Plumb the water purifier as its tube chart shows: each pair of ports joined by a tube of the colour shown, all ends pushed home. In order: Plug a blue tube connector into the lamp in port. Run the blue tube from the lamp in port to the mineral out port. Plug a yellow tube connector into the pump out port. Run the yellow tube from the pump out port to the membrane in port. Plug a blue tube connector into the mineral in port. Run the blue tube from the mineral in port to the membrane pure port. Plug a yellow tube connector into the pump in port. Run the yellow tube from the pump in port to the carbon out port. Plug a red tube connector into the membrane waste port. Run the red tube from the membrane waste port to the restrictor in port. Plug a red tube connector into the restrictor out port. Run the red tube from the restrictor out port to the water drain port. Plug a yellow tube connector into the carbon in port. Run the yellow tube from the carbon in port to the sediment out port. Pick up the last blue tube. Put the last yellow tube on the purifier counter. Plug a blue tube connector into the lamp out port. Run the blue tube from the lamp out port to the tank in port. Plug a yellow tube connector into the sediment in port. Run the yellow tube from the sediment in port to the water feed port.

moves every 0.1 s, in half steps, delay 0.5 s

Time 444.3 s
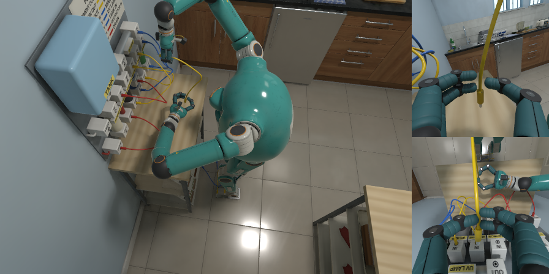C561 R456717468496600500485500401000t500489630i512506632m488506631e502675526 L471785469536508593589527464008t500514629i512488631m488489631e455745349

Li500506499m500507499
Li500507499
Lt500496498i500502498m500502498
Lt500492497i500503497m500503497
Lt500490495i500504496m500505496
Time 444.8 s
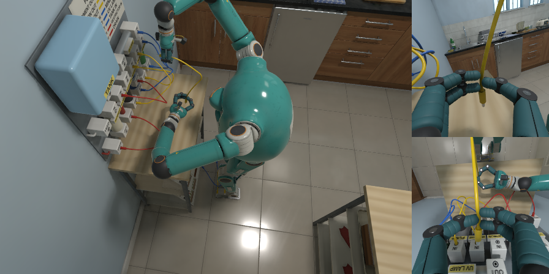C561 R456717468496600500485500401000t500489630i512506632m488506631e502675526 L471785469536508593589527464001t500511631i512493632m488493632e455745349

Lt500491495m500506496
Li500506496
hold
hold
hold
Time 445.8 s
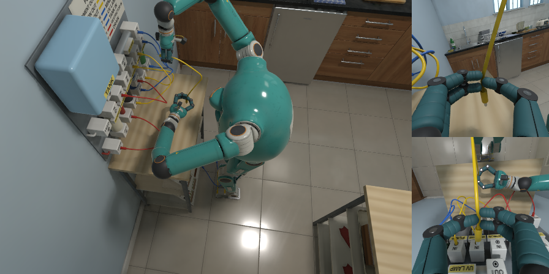C561 R456717468496600500485500401000t500489630i512506632m488506631e502675526 L471785469536508593589527464000t500511630i512495631m488495632e455745349

hold
hold
hold
hold
hold
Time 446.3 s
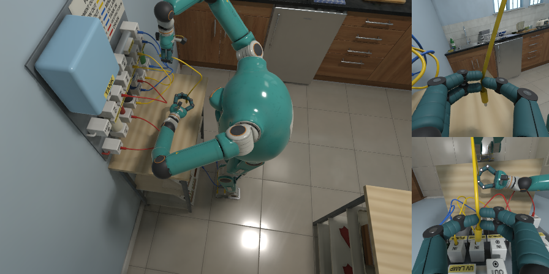C561 R456717468496600500485500401000t500489630i512506632m488506631e502675526 L471785469536508593589527464000t500511630i512495631m488495632e455745349

hold
hold
hold
hold
hold
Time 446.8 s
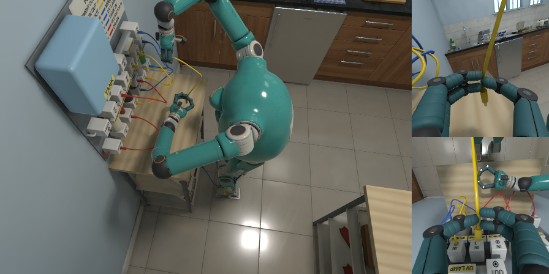C561 R456717468496600500485500401000t500489630i512506632m488506631e502675526 L471785469536508593589527464000t500511630i512495631m488495632e455745349

hold
hold
hold
hold
hold
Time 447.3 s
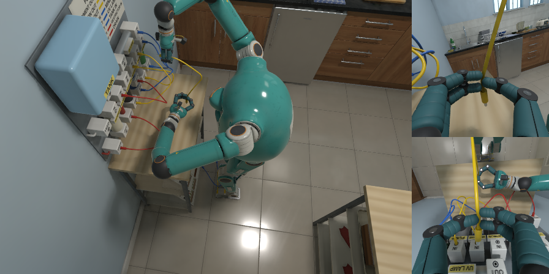C561 R456717468496600500485500401000t500489630i512506632m488506631e502675526 L471785469536508593589527464000t500511630i512495631m488495632e455745349

hold
hold
hold
hold
hold
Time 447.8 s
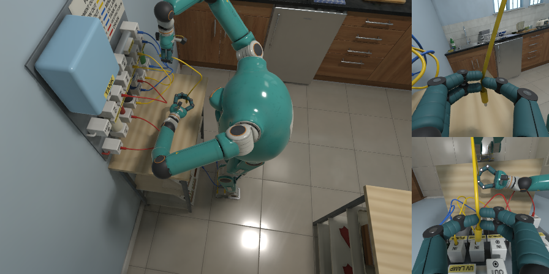C561 R456717468496600500485500401000t500489630i512506632m488506631e502675526 L471785469536508593589527464000t500511630i512495631m488495632e455745349

hold
hold
hold
hold
hold
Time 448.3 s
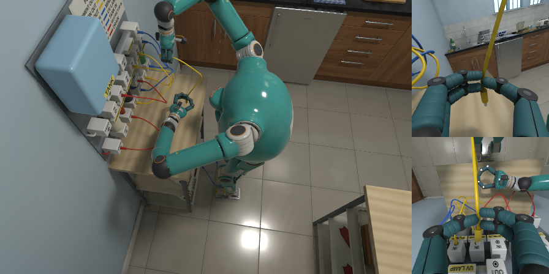C561 R456717468496600500485500401000t500489630i512506632m488506631e502675526 L471785469536508593589527464000t500511630i512495631m488495632e455745349

hold
hold
hold
hold
hold
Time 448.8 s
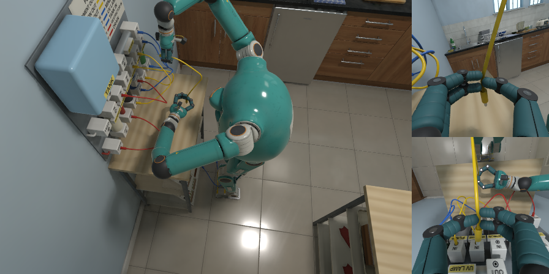C561 R456717468496600500485500401000t500489630i512506632m488506631e502675526 L471785469536508593589527464000t500511630i512495631m488495632e455745349

hold
hold
hold
hold
hold
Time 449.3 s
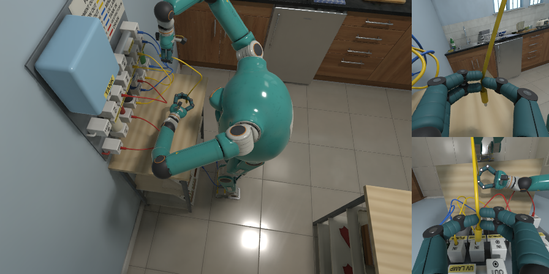C561 R456717468496600500485500401000t500489630i512506632m488506631e502675526 L471785469536508593589527464000t500511630i512495631m488495632e455745349

hold
hold
hold
hold
hold
hold
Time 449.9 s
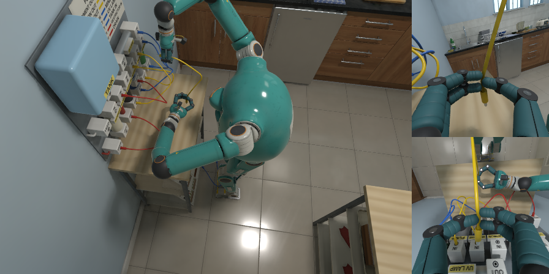C561 R456717468496600500485500401000t500489630i512506632m488506631e502675526 L471785469536508593589527464000t500511630i512495631m488495632e455745349

hold
hold
hold
hold
hold
hold
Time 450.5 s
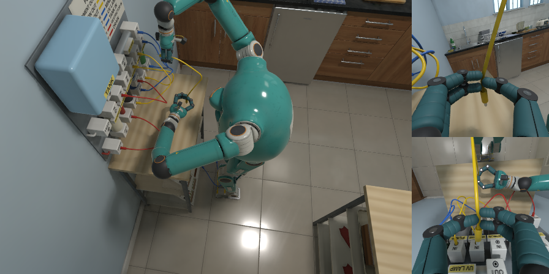C561 R456717468496600500485500401000t500489630i512506632m488506631e502675526 L471785469536508593589527464000t500511630i512495631m488495632e455745349

hold
hold
hold
hold
hold
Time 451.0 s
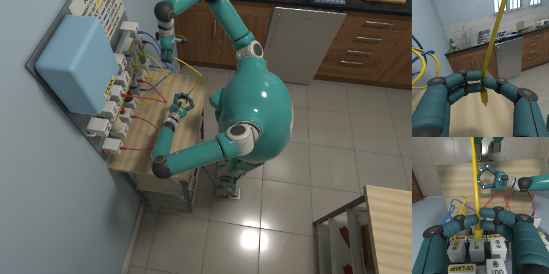C561 R456717468496600500485500401000t500489630i512506632m488506631e502675526 L471785469536508593589527464000t500511630i512495631m488495632e455745349

hold
hold
hold
hold
hold
hold
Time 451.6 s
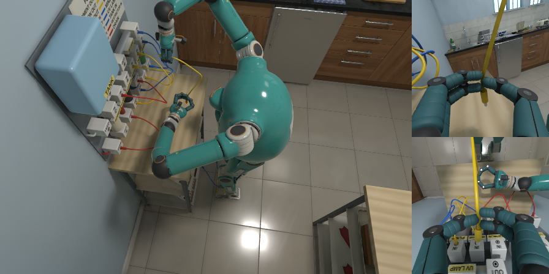C561 R456717468496600500485500401000t500489630i512506632m488506631e502675526 L471785469536508593589527464000t500511630i512495631m488495632e455745349

hold
hold
L499498490
L496496478499502503500
L497496467498502507500
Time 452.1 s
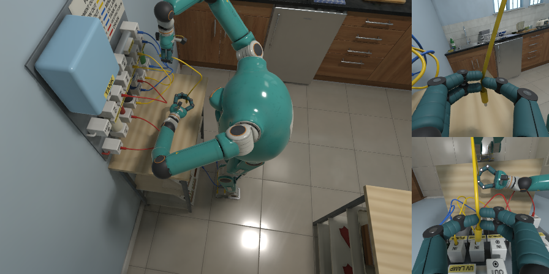C561 R456717468496600500485500401000t500489630i512506632m488506631e502675526 L471785469536508593589527464000t500511630i512495631m488495632e455745349

L494498460496504508500
L493496451495504510500
L495494449495506510500
L494494447495506510500
L492494448495506510500
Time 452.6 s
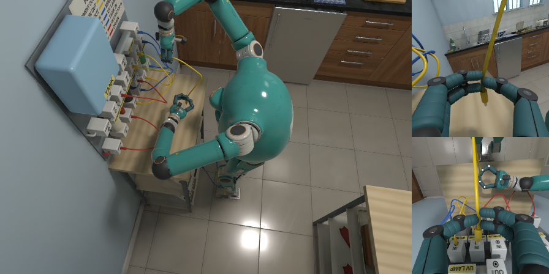C561 R456717468496600500485500401000t500489630i512506632m488506631e502675526 L470785466536509593589528463000t500511630i512495631m488495632e456742346

L492494448495506510500
L492492448496506512500
L492492448495508515500
L492492448493510515500
L492490448491510518500e520450484
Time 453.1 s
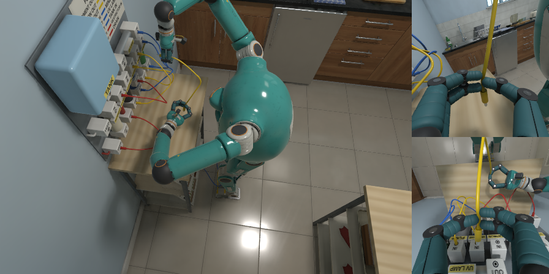C561 R456717468496600500485500401000t500489630i512506632m488506631e502675526 L468784452539517591584534458000t500511630i512495631m488495632e459731337

L490488448490512520500
R495502498498498501500 L485488450491512522500
R487508494 L481490452491512522500
R481510490498498501500 L477488453489512523500
R476514487 L473488454490512525500
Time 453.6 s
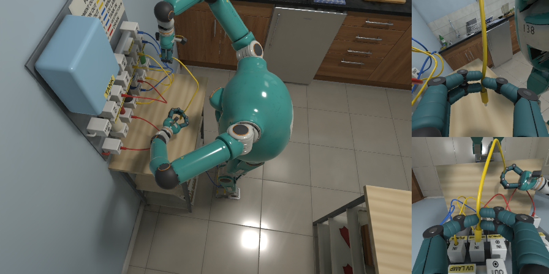C561 R456717468496600500485500401000t500489630i512506632m488506631e502675526 L466782437542527587576543450000t500511630i512495631m488495632e465720330

R474516488496498501500 L472488457490514525500
R473518488496498501500 L471488459488514526500
R472520487496498501500 L468490465488514526500
R474522486497496503500 L468490469488514527500
R474522488497496503500e488506491 L470492476487514528500
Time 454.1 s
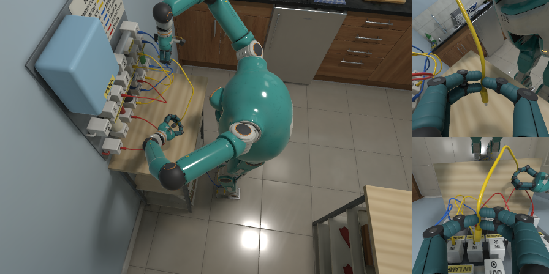C561 R453719467496600499486498401000t500489630i512506632m488506631e499677525 L461779423543544579559553439000t500511631i512495631m488495632e471710326

R474522488496498501500 L471496485487514528500
R474524488496498501500 L470500494488514527500
R474524488496498501500 L467500497488514527500
R475526490496498501500 L468506499488514527500
R476528492497498503500 L464510500488514527500
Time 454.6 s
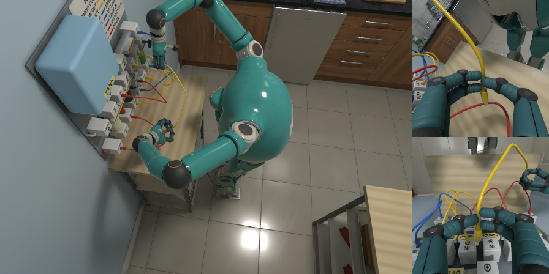C561 R445724463494600496488495401000t500489630i512506632m488506631e495679522 L452776413539562568536558427000t500511631i512495631m488496632e474703326

R480528492497496503500 L462512501488514527500
R482530491496496501500 L460514501488514527500e489482529
R482532491496498501500 L458516502488514527500
R482530491496498501500 L457518505488514527500
R480532492496498501500 L455522505488512526500
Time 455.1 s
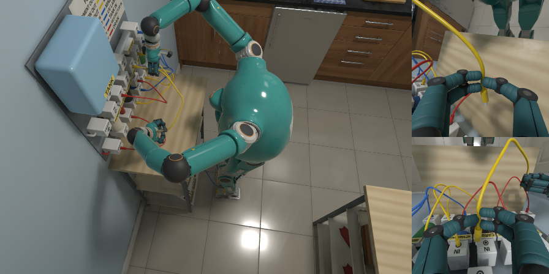C561 R438731460493599492490492401000t500489630i512506632m488506631e490684520 L443777411529578556511555417000t500511631i512495631m488496632e472698331

R478528493 L453522506488512526500
R475526494498498501500e488512489 L453522506491510522500
R471522497498498501500 L458524506492510520500
R472516499499498503500 L462524505493508515500
R475510500 L466520506496504512500
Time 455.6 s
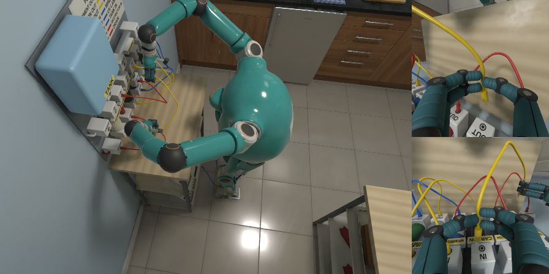C561 R433740457492599489493488401000t500489630i512506632m488506631e486688520 L431782412514589544486545412000t500511631i512495631m488496631e469695340

R481504500498500501500 L476514504498502507500
R487502500 L485510501498502505500
R494500500 L494504500
L498500501
hold
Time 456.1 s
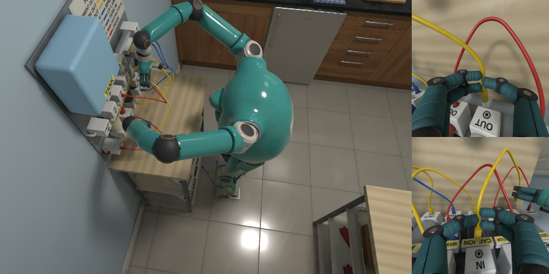C561 R425746457491599487495487401000t500489630i512506632m488506631e483692517 L419789414501593536470535411000t500511631i512495631m488496631e464697347

hold
hold
hold
hold
hold
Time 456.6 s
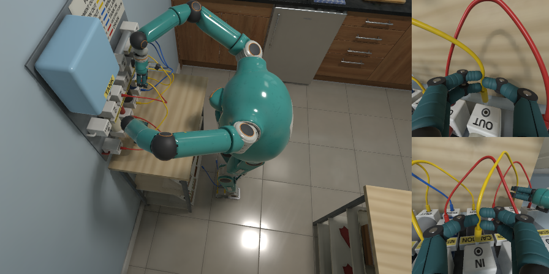C561 R423746457491599487495486401000t500489630i512506632m488506631e482693516 L416790414499594535468533411000t500511631i512495631m488496631e463698349

hold
hold
hold
hold
hold
hold
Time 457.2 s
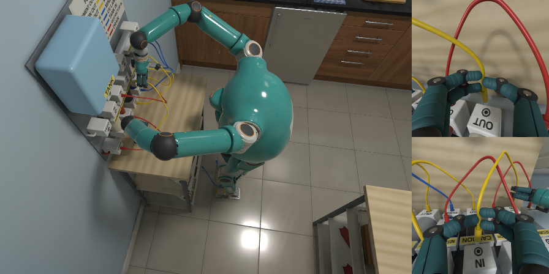C561 R423746457491599487495486401000t500489630i512506632m488506631e482693516 L416790414499594535469533411000t500511631i512495631m488496631e463698349

hold
hold
hold
hold
hold
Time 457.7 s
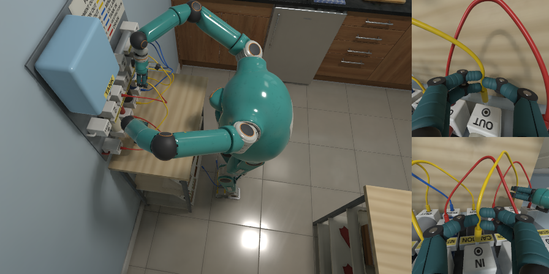C561 R423746457491599487495486401000t500489630i512506632m488506631e482693516 L416790414499594535469533411000t500511631i512495631m488496631e463698349

hold
hold
hold
hold
hold
hold
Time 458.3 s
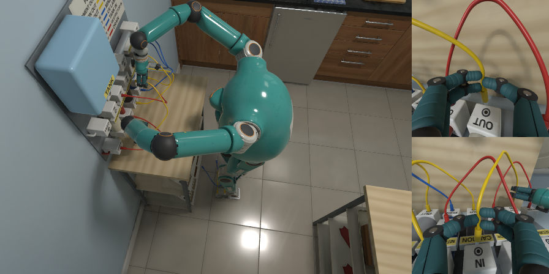C561 R423746457491599487495486401000t500489630i512506632m488506631e482693516 L416790414499594535469533411000t500511631i512495631m488496631e463698349

hold
hold
hold
hold
hold
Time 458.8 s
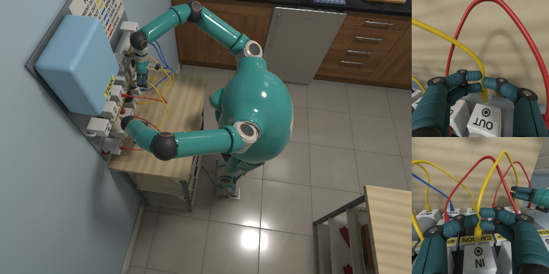C561 R423746457491599487495486401000t500489630i512506632m488506631e482693516 L416790414499594535469533411000t500511631i512495631m488496631e463698349

hold
hold
hold
hold
hold
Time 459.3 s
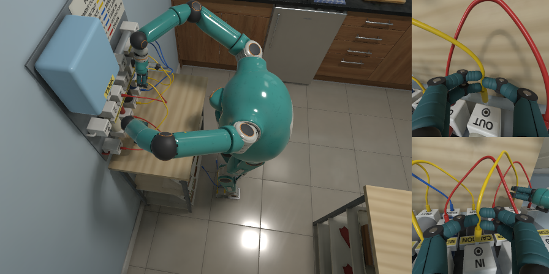C561 R423746457491599487495486401000t500489630i512506632m488506631e482693516 L416790414499594535469533411000t500511631i512495631m488496631e463698349

hold
hold
hold
hold
hold
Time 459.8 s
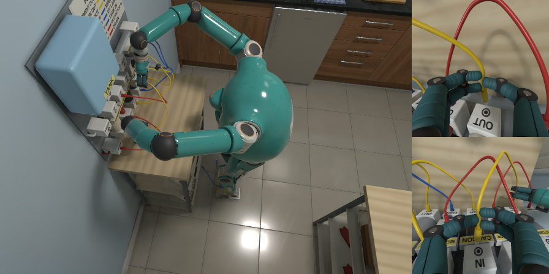C561 R423746457491599487495486401000t500489630i512506632m488506631e482693516 L416790414499594535469533411000t500511631i512495631m488496631e463698349

hold
hold
hold
hold
hold
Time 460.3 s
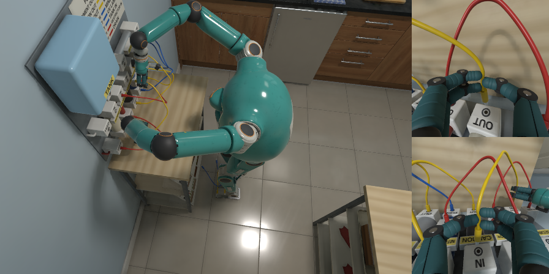C561 R423746457491599487495486401000t500489630i512506632m488506631e482693516 L416790414499594535469533411000t500511631i512495631m488496631e463698349

hold
hold
hold
hold
hold
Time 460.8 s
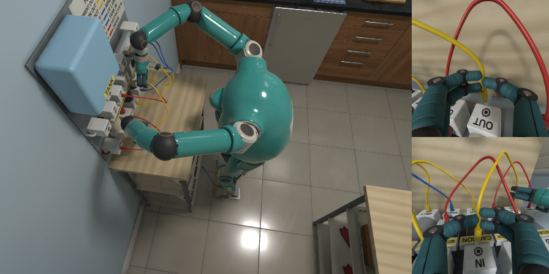C561 R423746457491599487495486401000t500489630i512506632m488506631e482693516 L416790414499594535469533411000t500511631i512495631m488496631e463698349

hold
hold
hold
hold
hold
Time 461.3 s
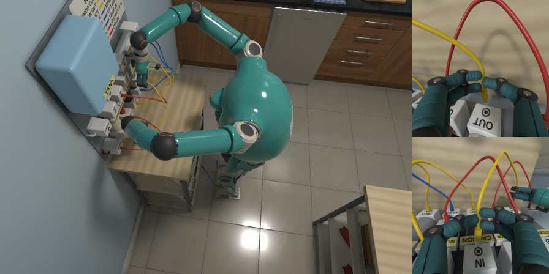C561 R423746457491599487495486401000t500489630i512506632m488506631e482693516 L416790414499594535469533411000t500511631i512495631m488496631e463698349

hold
hold
hold
hold
hold
hold
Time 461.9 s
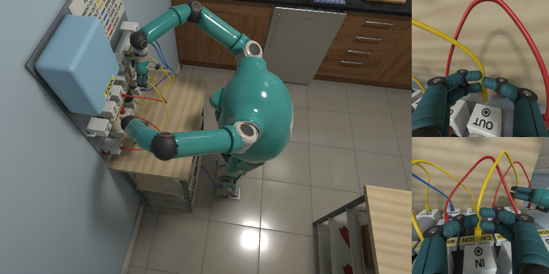C561 R423746457491599487495486401000t500489630i512506632m488506631e482693516 L416790414499594535469533411000t500511631i512495631m488496631e463698349

hold
hold
hold
hold
hold
hold
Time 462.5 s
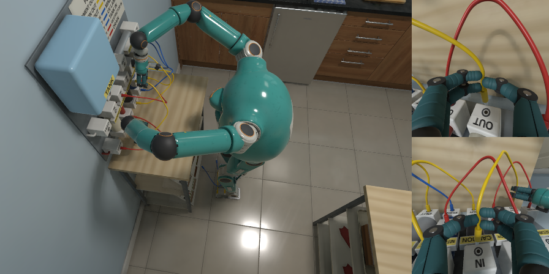C561 R423746457491599487495486401000t500489630i512506632m488506631e482693516 L416790414499594535469533411000t500511631i512495631m488496631e463698349

hold
hold
hold
hold
hold
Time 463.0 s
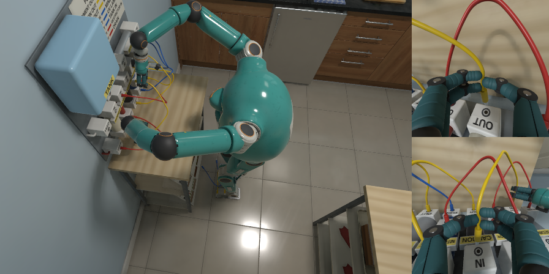C561 R423746457491599487495486401000t500489630i512506632m488506631e482693516 L416790414499594535469533411000t500511631i512495631m488496631e463698349

hold
hold
hold
hold
hold
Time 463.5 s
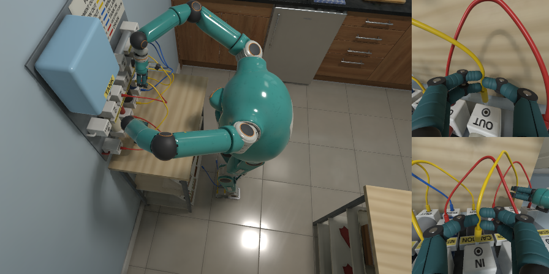C561 R423746457491599487495486401000t500489630i512506632m488506631e482693516 L416790414499594535469533411000t500511631i512495631m488496631e463698349

hold
R498500501
R496500501
R496500499500498500500
R492500501
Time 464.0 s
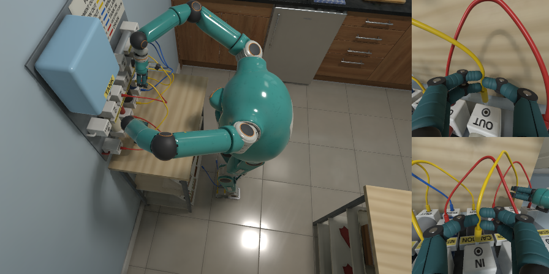C561 R423746457491599487495486401000t500489630i512506632m488506631e482693516 L416790414499594535469533411000t500511631i512495631m488496631e463698349

R489500500502498499500
R489500500
R489500500500498500500
R490500501500496500500
R490500501
